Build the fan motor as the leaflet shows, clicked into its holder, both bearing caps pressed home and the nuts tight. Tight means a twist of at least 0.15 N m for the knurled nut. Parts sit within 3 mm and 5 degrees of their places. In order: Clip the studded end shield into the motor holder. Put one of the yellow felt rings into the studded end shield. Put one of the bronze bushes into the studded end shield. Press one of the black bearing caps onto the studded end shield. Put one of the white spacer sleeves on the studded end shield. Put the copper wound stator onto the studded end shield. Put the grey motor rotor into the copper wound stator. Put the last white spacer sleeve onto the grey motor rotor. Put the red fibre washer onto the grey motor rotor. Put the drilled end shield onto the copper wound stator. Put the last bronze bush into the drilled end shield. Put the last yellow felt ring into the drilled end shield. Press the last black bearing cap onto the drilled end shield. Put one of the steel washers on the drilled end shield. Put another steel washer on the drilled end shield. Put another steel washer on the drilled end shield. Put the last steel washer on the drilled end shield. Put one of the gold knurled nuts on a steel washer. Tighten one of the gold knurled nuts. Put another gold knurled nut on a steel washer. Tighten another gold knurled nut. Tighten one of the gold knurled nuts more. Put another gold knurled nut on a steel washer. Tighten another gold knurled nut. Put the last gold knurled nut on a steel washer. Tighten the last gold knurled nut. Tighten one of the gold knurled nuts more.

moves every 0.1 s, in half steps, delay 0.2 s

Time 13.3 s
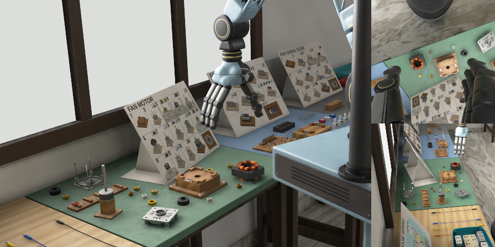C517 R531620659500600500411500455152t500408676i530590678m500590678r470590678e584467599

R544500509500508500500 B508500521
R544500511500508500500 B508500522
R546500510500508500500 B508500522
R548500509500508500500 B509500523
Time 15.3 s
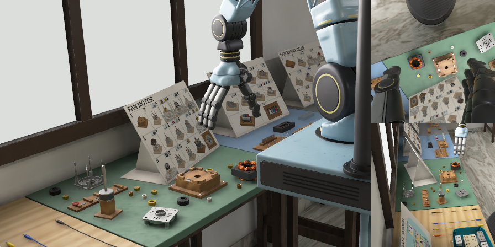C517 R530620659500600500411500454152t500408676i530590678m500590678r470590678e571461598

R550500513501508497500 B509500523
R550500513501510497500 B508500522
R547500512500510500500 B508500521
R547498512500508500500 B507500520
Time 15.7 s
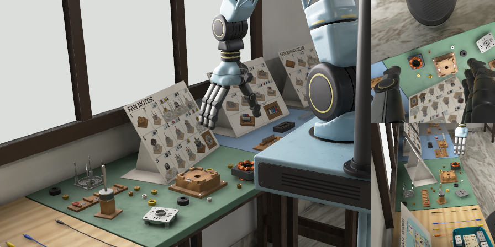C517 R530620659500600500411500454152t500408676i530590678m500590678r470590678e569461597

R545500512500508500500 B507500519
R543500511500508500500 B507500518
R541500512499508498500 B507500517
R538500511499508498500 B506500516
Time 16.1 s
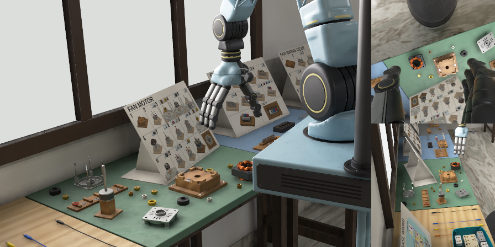C517 R531620660499600500411500454152t500408676i530590678m500590678r470590678e567460597

R535500510500506500500 B505500515
R535500508502506499500 B505500514
R533500509502506499500 B505500512
R528500509500506500500 B505500511
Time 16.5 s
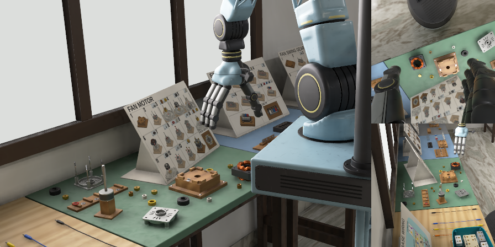C517 R532620660500600500411500455152t500408676i530590678m500590678r470590678e565460597

R526500508500506500500 B504500510
R523498507 B503500509
R520498506500504500500 B503500508
R518500505 B503500506
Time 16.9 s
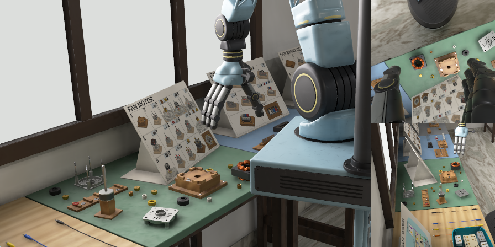C517 R533620661500600500410500456152t500408676i530590678m500590678r470590678e564459596

R515500504499502498500 B502500505
R512500503499502498500 B501500504
R511500504500502500500
R509500505500502500500
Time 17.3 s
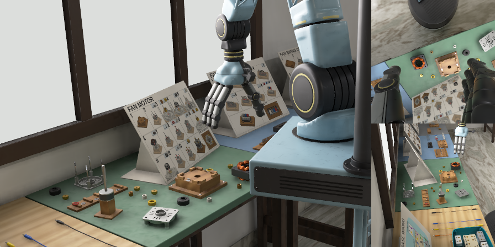C517 R533620661500600500410500456152t500408676i530590678m500590678r470590678e563459597

R506500504500502500500
R505500502
R503500501
hold
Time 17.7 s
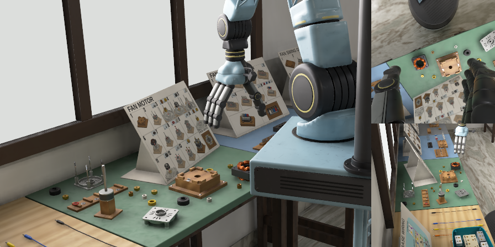C517 R535620662500600500410500457152t500408676i530590678m500590678r470590678e563459597

hold
R491504515503496501500
R483508534504490505500
R470514555505486506500
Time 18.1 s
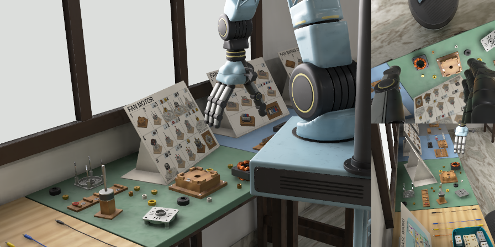C517 R535620662500600500410500457152t500408676i530590678m500590678r470590678e563460598

R463518568508482507500
R460520575510480508500
R460520575511480510500
R458518576511478510500
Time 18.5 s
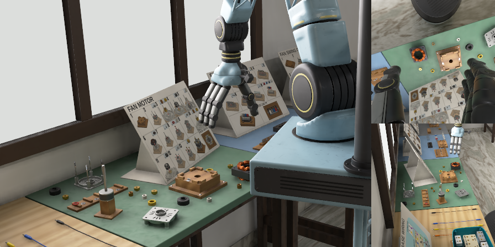C517 R528623675495600504416498446152t500408676i530590678m500590678r470590678e561464608

R458518576511478510500
R458520576511480510500
R460522575511480510500
R460522575511480510500
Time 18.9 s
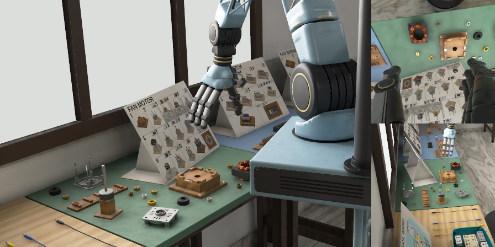C517 R519627691488599510425497433152t500408676i530590678m500590678r470590678e561470621

R460522575509480511500
R458520576510480513500
R459520578512478512500
R458520576511478510500
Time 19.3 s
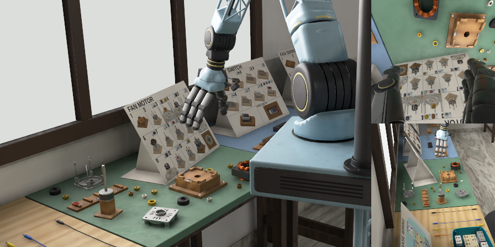C517 R510632708479597514437497423152t500408676i530590678m500590678r470590678e564479635

R461520573511480510500
R468516561509484509500
R478510543508490507500
R488504523
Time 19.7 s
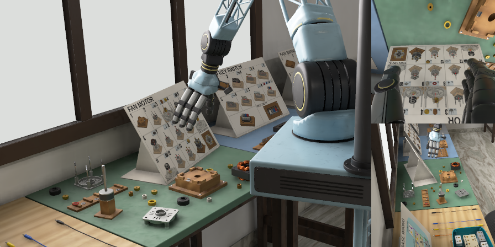C517 R501636724470594517449499414152t500408676i530590678m500590678r470590678e569490647

R494502507503498503500
hold
hold
hold
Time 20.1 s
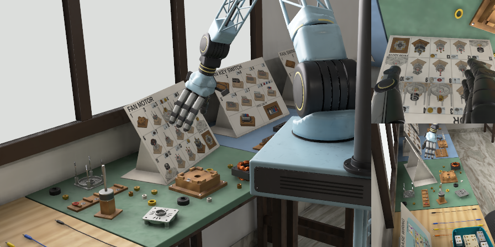C517 R499637729467593518453500412152t500408676i530590678m500590678r470590678e570492650

R494494483498500496500
R486488465495502494500
R475482441492504488500
R471480427492504486500e429462446
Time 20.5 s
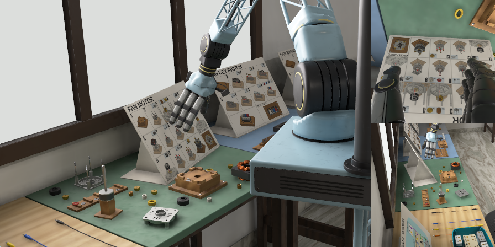C517 R498637726469593517452500412152t500408676i530590678m500590678r470590678e567490647

R469478422491504484500e427462441
R469476422490504483500e434468442
R469476422490504483500
R469478422490504483500
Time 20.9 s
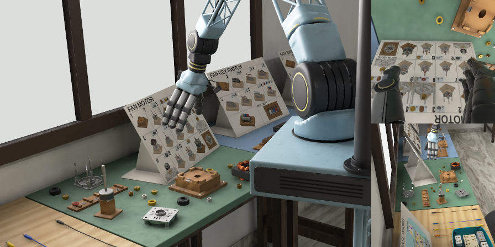C517 R492632711478597512450500414152t500408676i530590678m500590678r470590678e554482636

R464480422490504483500
R462480425490504483500
R457484425490504483500
R452484427490504483500
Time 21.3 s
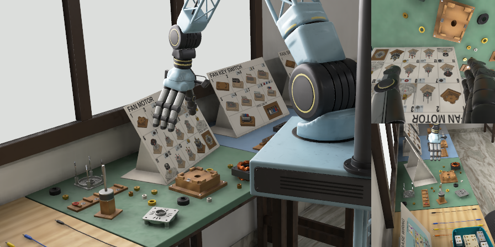C517 R485628694490599506447500415152t500408676i530590678m500590678r470590678e543478625

R445486433492504488500
R439490438495506494500
R436494441498506496500
R432496447499506498500
